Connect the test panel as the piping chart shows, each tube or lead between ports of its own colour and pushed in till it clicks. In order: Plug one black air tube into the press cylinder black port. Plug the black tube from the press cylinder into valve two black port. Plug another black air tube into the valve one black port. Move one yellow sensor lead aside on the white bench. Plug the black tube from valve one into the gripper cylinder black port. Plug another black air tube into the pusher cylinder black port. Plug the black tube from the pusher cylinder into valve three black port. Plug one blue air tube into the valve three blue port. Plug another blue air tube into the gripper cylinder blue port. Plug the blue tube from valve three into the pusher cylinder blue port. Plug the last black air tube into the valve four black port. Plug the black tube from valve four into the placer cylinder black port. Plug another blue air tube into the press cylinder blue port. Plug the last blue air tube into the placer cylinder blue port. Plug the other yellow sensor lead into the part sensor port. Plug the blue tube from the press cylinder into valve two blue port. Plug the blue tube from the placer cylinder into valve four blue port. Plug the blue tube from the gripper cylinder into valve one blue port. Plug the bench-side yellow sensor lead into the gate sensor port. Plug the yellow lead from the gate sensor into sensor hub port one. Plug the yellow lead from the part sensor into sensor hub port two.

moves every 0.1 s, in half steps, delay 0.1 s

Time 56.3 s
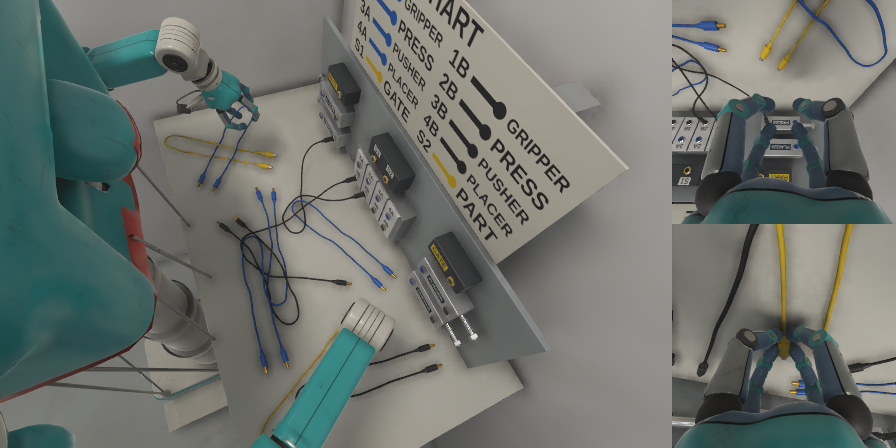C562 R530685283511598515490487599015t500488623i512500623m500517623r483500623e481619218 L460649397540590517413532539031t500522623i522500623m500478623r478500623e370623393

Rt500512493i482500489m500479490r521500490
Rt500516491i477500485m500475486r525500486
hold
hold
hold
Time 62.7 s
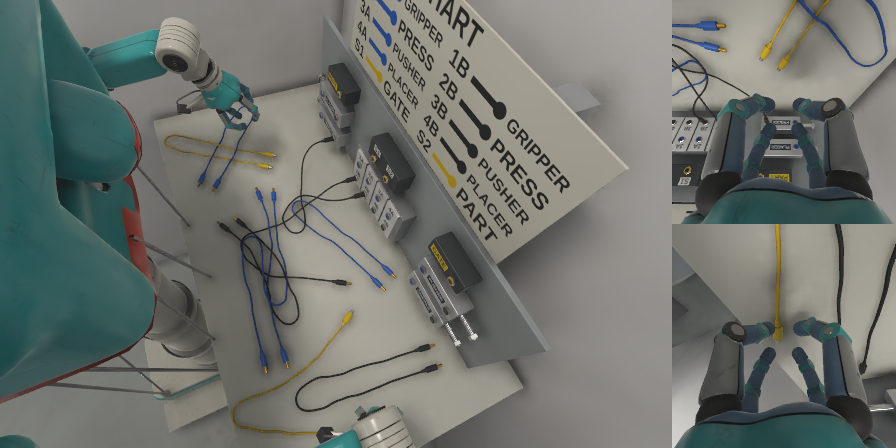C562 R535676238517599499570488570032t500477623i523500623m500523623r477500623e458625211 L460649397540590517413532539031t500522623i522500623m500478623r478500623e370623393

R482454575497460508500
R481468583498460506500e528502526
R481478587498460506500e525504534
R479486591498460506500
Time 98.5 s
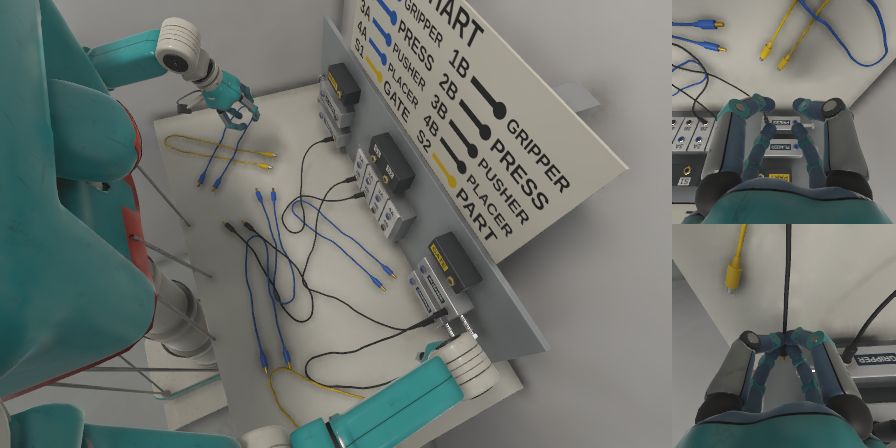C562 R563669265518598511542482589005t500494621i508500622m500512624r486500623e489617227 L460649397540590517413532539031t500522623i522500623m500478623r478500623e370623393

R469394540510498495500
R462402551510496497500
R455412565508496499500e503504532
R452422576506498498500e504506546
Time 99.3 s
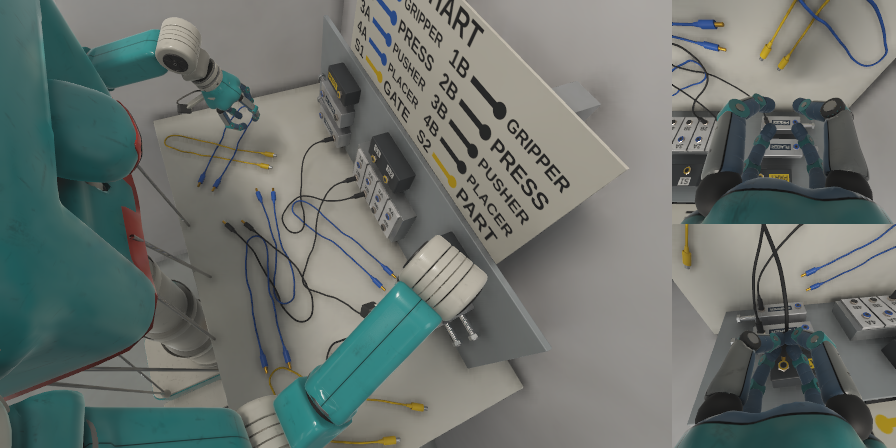C562 R545633292521595522537471588005t500494621i508500622m500512624r486500623e488618237 L460649397540590517413532539031t500522623i522500623m500478623r478500623e370623393

R440510600499496508500
R442524598499498508500
R446540594500498506500
R449552590500496506500
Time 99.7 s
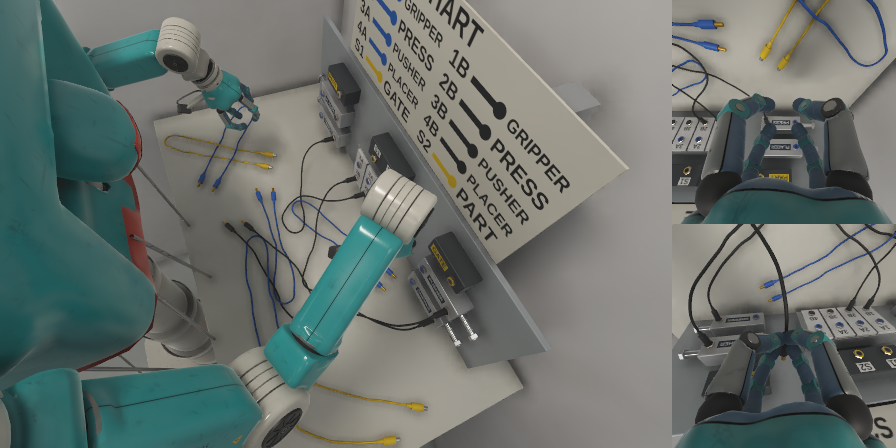C562 R532635314515596522537474589005t500494621i508500622m500512624r486500623e486618251 L460649397540590517413532539031t500522623i522500623m500478623r478500623e370623393

R453564585499496508500
R458574577501496508500
R466582570502498506500
R477590558502498506500
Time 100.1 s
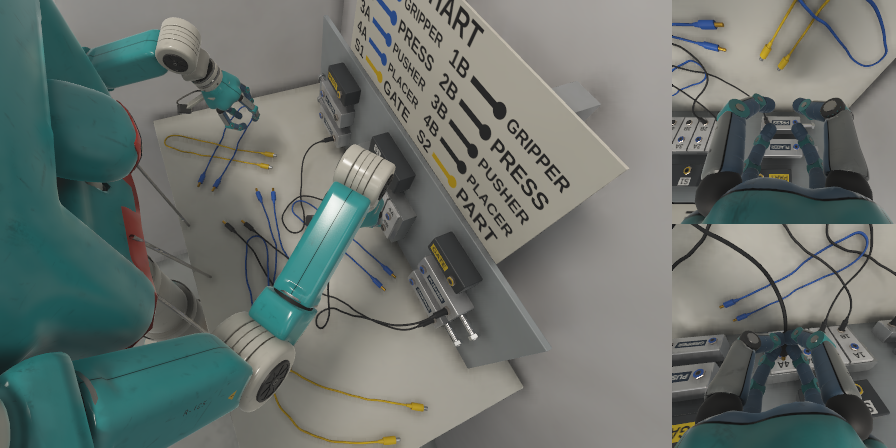C562 R522649332509597522536476590005t500494621i508500622m500512624r486500623e481618262 L460649397540590517413532539031t500522623i522500623m500478623r478500623e370623393

R490580545504498504500
R502562528
R507538515
R508516507
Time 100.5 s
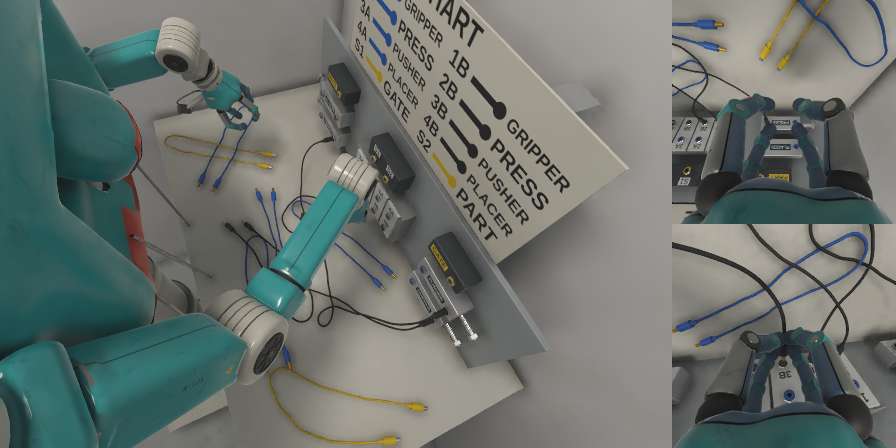C562 R520666343506597523535476591005t500494621i508500622m500512624r486500623e479616268 L460649397540590517413532539031t500522623i522500623m500478623r478500623e370623393

hold
hold
R500498498
hold
hold
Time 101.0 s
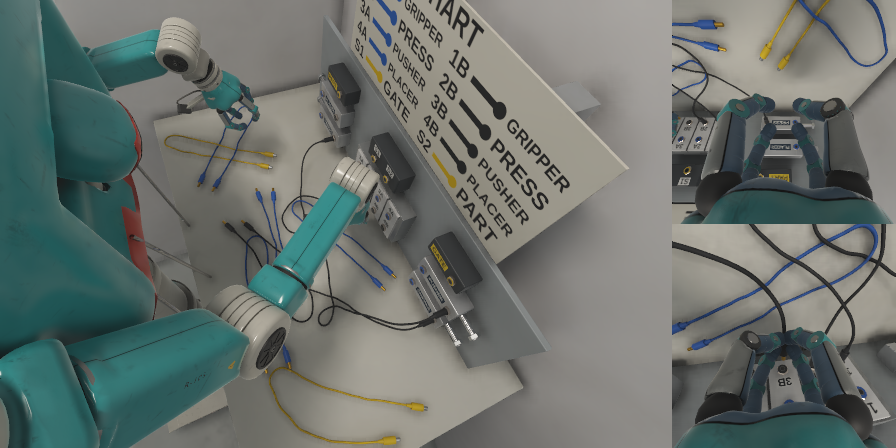C562 R521668344506597523535476590005t500494621i508500622m500512624r486500623e480615269 L460649397540590517413532539031t500522623i522500623m500478623r478500623e370623393

hold
R510498505500500502500
R519498508498500504500
R525496512
R525498512498502502500
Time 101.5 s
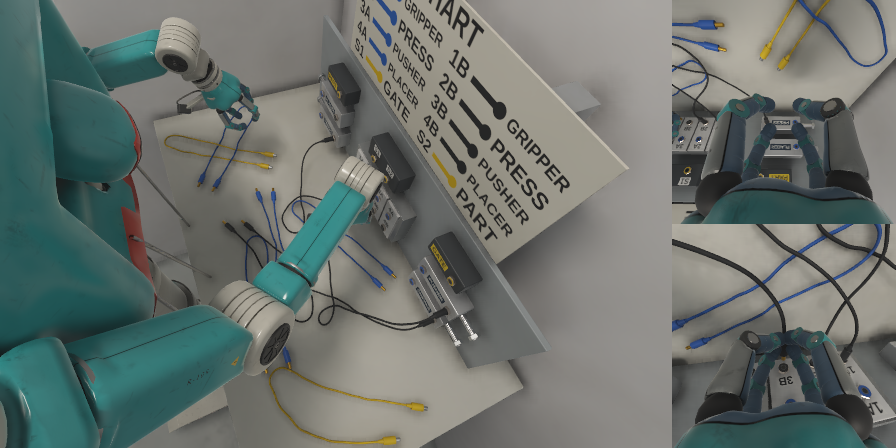C562 R523669345505597523536477591005t500494621i508500622m500512624r486500623e482614271 L460649397540590517413532539031t500522623i522500623m500478623r478500623e370623393

R521500510
R515502507
R510500505
R508498505
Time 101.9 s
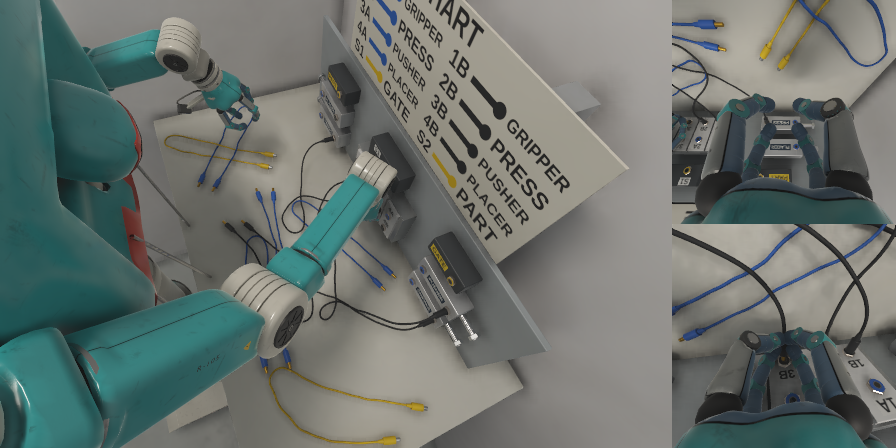C562 R528669347504598522537479590005t500494621i508500622m500512624r486500623e485609275 L460649397540590517413532539031t500522623i522500623m500478623r478500623e370623393

hold
hold
hold
R506496500
R512496503
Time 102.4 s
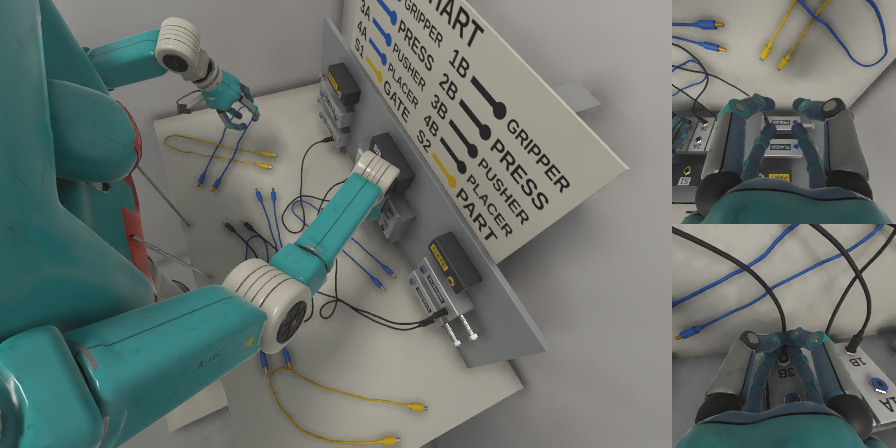C562 R528669347504598522537478590005t500494621i508500622m500512624r487500623e486608276 L460649397540590517413532539031t500522623i522500623m500478623r478500623e370623393

R516496505
R518494505
R520494506
R521494508
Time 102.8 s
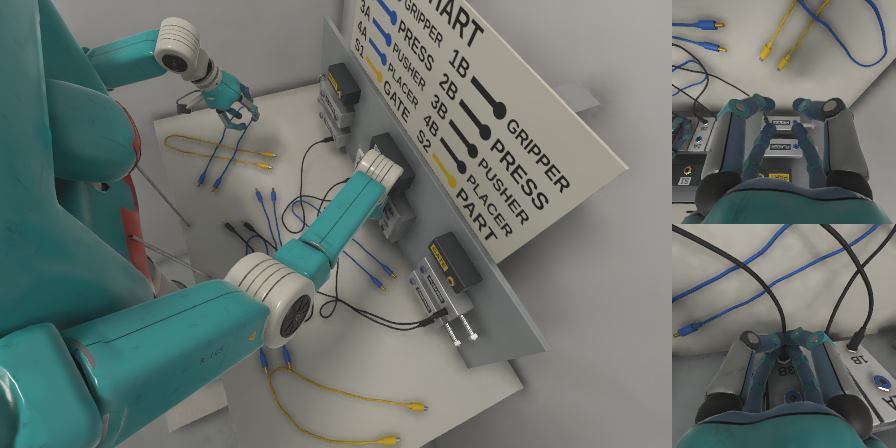C562 R530669348503598521537479591005t500494621i508500622m500512624r487500623e488606278 L460649397540590517413532539031t500522623i522500623m500478623r478500623e370623393

hold
R518494505
hold
hold
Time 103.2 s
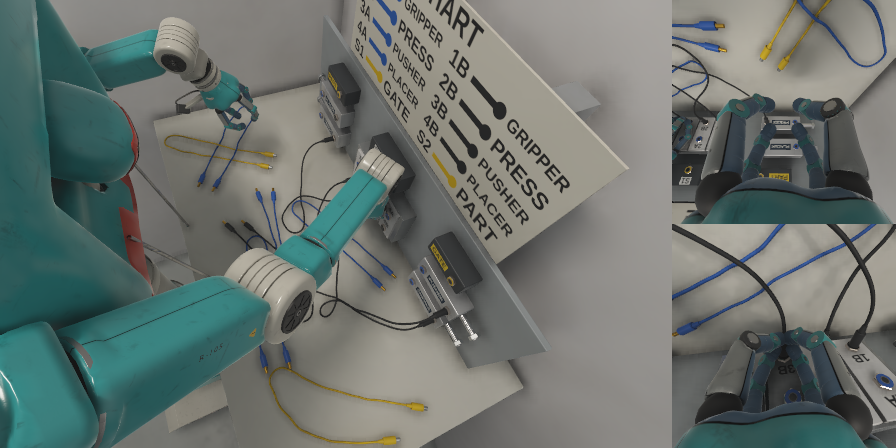C562 R530669348503598521538479590005t500494621i508500622m500512624r487500623e488605278 L460649396540590517413532539031t500522623i522500623m500478623r478500623e370623393

R520494506
R522494506
R524494506
hold
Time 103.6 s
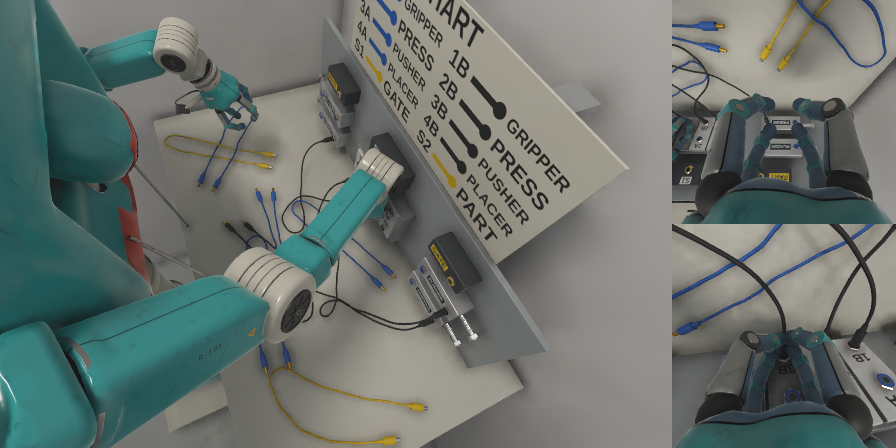C562 R530670349504598521538479590005t500494621i508500622m500512624r487500623e488605279 L459649396541590517413532539031t500522623i522500623m500478623r478500623e370623393

hold
hold
R506496500
R494496498
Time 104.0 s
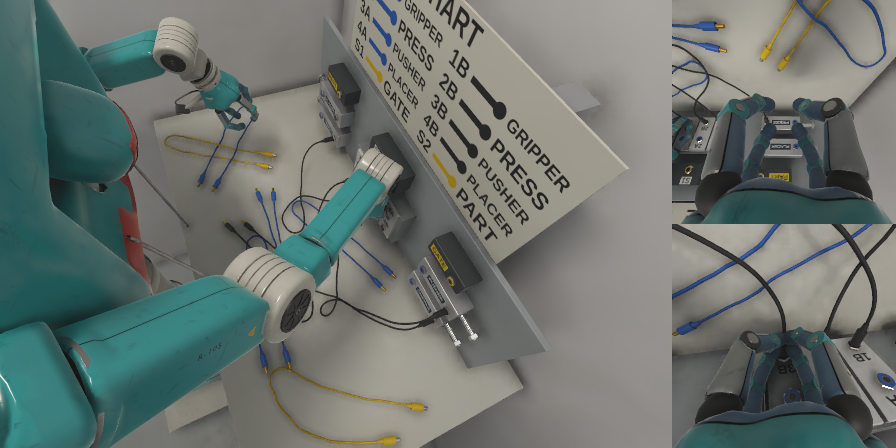C562 R530670349505598521538478590005t500494621i508500622m500512624r487500623e488605279 L459649396541590517413532539031t500522623i522500623m500478623r478500623e370623393

R490498495
hold
hold
hold
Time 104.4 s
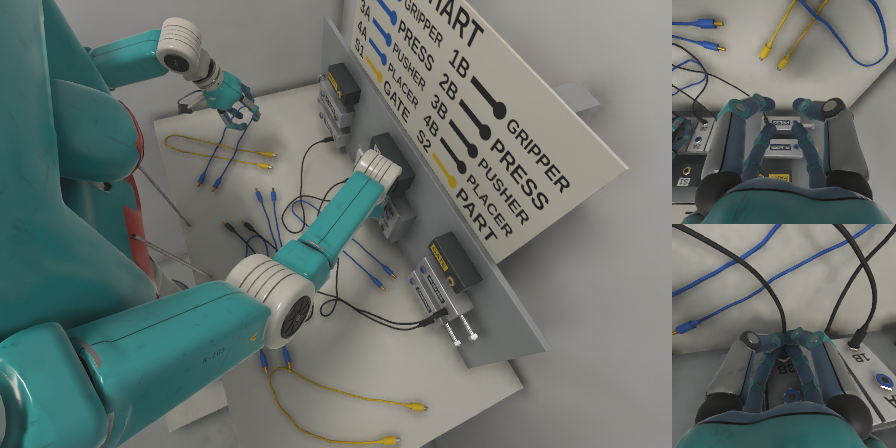C562 R530670348505597522537478590005t500494621i508500622m500513624r486500623e487607277 L460649397540590516413532539031t500522623i522500623m500478623r478500623e370623393

R496498498t500512492i480500486m500474483r524500484
R498496500t500506495i487500491m500482488r518500489
R498496498t500494500i502500498m500497496r503500496
R496496498t500486502i512500501m500508499r493500499
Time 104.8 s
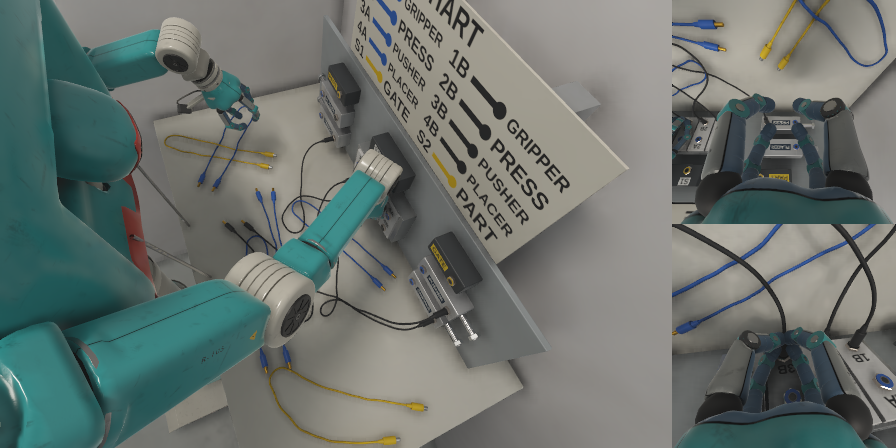C562 R530670348505597522537478590006t500493621i508500622m500513624r486500623e487606277 L460649397540590517413532539031t500522623i522500623m500478623r478500623e370623393

R492494495t500485503i514500502m500510500r492500500
R490488493t500488503i513500503m500511501r491500501
R489476493500502502500t500496501i506500501m500505501r492500501
R487456491500506502500t500499500
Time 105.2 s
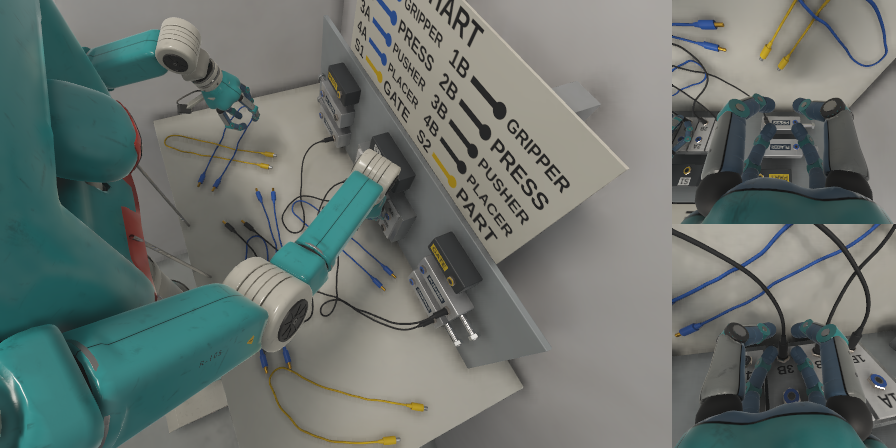C562 R529668348504598522537478590030t500478623i521500623m500522623r479500623e486607276 L460649397540590517413532539031t500522623i522500623m500478623r478500623e370623393

R483430487500512504500r496500500
R479408480498520504500r501500500
R484400473496528504500
R493404467496532504500r503500500
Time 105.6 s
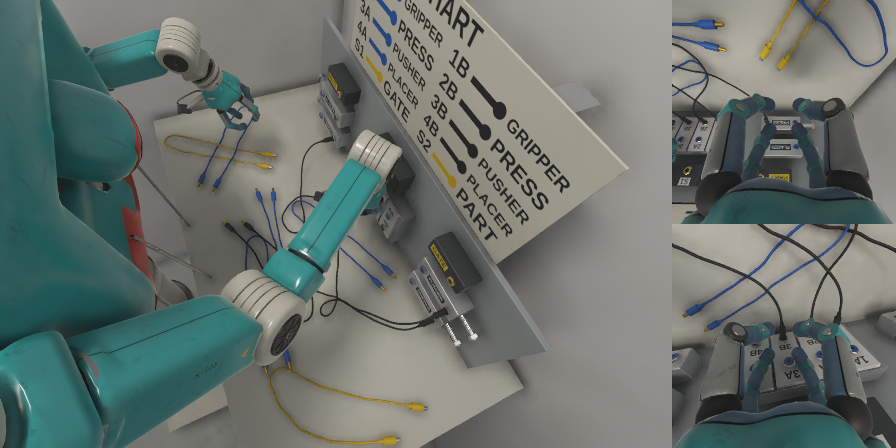C562 R525652344504598520547480586031t500478623i522500623m500522623r476500623e485611273 L460649397540590517413532539031t500522623i522500623m500478623r478500623e370623393

R503418460496538504500
R512434455494542502500
R516456451494544500500
R520478449494544498500
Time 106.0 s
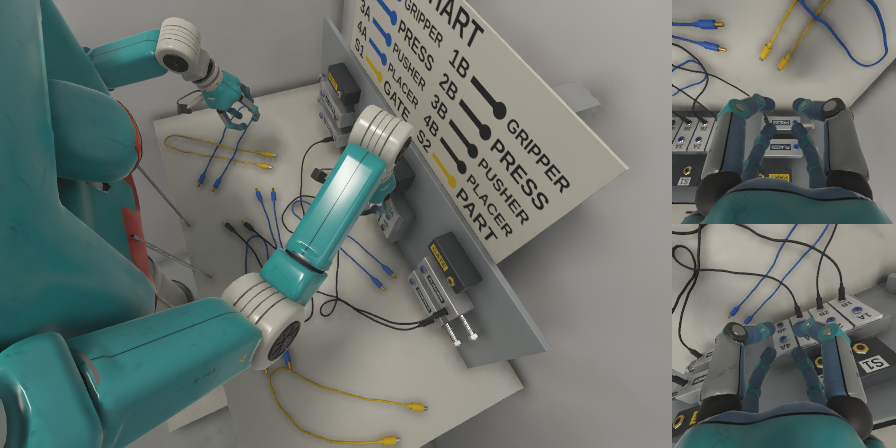C562 R527636335508599515570484569031t500478623i522500623m500522623r478500623e484611272 L460649397540590517413532539031t500522623i522500623m500478623r478500623e370623393

R524504450494546496500
R526526450494546496500
R524546454492544495500
R523562458492542497500
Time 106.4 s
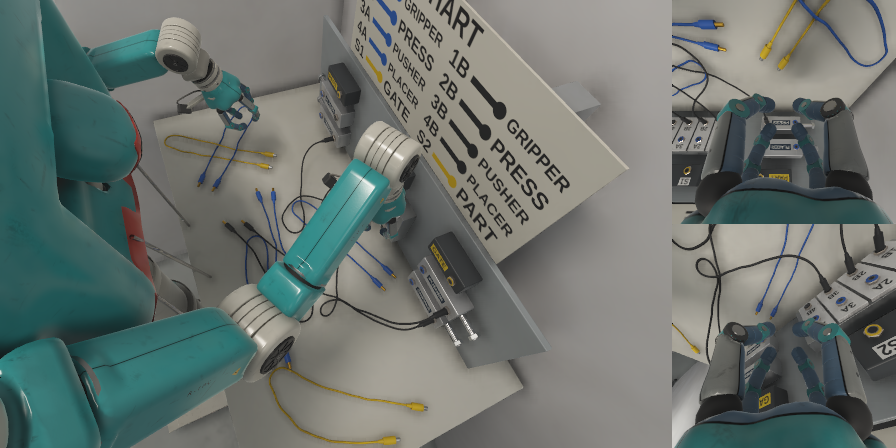C562 R532639324514599508589484542031t500478623i522500623m500522623r478500623e483614269 L460649397540590517413532539031t500522623i522500623m500478623r478500623e370623393

R521574464492540497500
R519582467490536499500
R514586475490532501500
R510586481492530501500
